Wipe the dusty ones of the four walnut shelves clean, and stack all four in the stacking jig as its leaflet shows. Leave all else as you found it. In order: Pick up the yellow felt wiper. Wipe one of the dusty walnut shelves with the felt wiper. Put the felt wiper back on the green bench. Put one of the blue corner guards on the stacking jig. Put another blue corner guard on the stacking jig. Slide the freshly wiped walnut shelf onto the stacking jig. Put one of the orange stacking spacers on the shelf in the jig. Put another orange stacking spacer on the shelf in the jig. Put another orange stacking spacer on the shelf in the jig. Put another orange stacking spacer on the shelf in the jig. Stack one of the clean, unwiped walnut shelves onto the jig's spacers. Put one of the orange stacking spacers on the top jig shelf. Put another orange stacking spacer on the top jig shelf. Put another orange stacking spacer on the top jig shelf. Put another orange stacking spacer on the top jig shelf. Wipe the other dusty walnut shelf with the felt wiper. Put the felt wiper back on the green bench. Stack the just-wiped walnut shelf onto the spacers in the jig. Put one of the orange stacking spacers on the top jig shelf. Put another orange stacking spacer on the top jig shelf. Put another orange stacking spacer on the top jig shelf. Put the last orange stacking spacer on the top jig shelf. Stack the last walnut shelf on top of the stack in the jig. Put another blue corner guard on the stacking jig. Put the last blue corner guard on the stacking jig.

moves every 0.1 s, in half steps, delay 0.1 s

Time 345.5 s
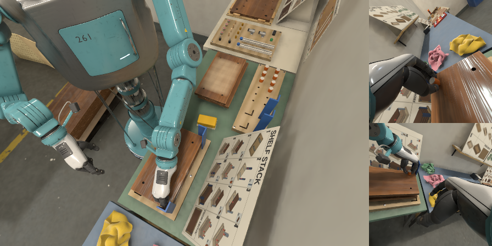C563 R418646293522597511540501408047t516504625i516589625m506544574e338630340 L471669268503598482515517597013t514470624i524441625m506443625e491614369

hold
L500500500t501492499m500503499
Lt501491498i499506498
hold
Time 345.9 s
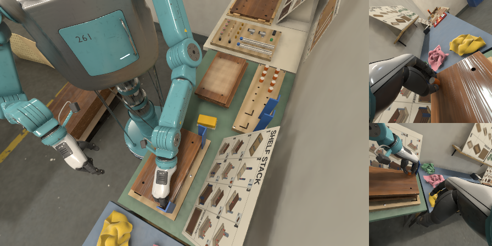C563 R418646293522597511540501408047t516504625i516589625m506544574e338630340 L471669268503598482515517597013t514470624i524441625m506443625e491614369

hold
L500500500
hold
Lt502492498
Lt501494499i499505499m500502499
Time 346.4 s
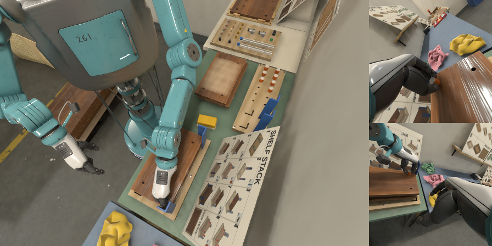C563 R418646293522597511540501408047t516504625i516589625m506544574e338630340 L471669268503598482515517597012t514469624i524441625m506443625e491614369

hold
L498500499
hold
L499502497
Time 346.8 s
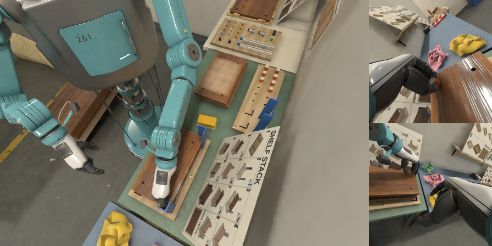C563 R418646293522597511540501408047t516504625i516589625m506544574e338630340 L471669268503598482515517597013t514470625i524442626m506443625e491614369

L500504500
L500506500
L502506501
L500504500
